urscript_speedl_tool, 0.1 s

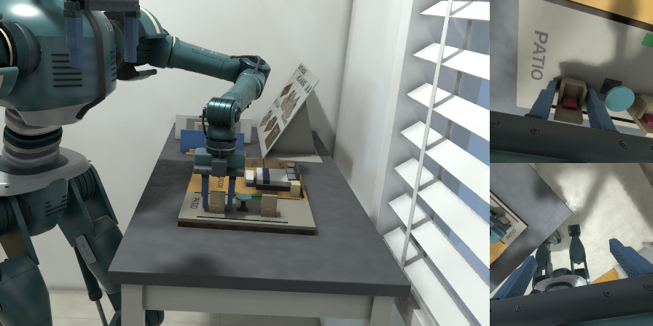R -218 108 843, 0 100 0, -48 0 -88, 110. L -31 447 1086, 0 100 0, 100 0 0, 44. Base. Camera 487, 2 31 95, 100 -7 0

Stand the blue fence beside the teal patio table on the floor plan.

speedl(in_tool([0.000, 0.000, 0.000, 0.00, 0.00, 0.00]), a=5) # right
rq_move(0) # right
speedl(in_tool([0.000, 0.000, -0.071, 0.00, 0.00, 0.00]), a=5) # left
rq_move(152) # left
set_base([0.000, 0.000, 0.00])
